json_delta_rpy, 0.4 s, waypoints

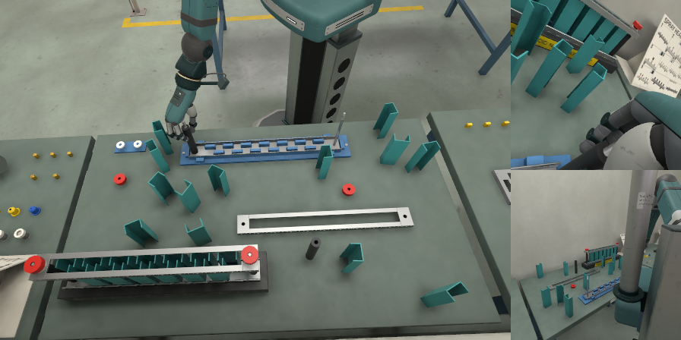R 568 170 113, 2 3 -100, 97 26 3, 17, tips 16 29 125, 24 61 126, 6 62 125. Base. Camera 676 716 773, -26 -43 -86, -82 57 -4

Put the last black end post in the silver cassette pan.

{"arm": {"position": {"x": -0.6, "y": 0.7, "z": 0.8}, "rotation": {"roll": -0.2, "pitch": 0.1, "yaw": 0.6}, "grip": 0.32, "thumb": {"thumb_x": -0.2, "thumb_y": -5.7, "thumb_z": 0.0}, "index": {"index_x": -0.1, "index_y": 8.3, "index_z": -0.7}, "middle": {"middle_x": 0.0, "middle_y": 8.2, "middle_z": 0.0}}, "base": {"forward": -0.3, "left": 0.0, "turn_left": -0.1}}
